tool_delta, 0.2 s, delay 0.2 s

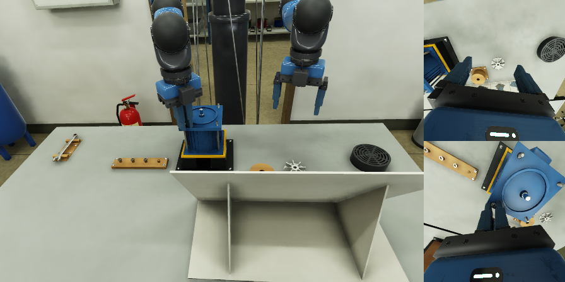R -92 362 527, 0 100 0, 83 0 56, 11. L 202 356 573, 0 100 0, 92 0 -38, 94. Camera 525, -4 63 78, 100 6 0

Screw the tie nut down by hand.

R501496500500500547499 L500500500
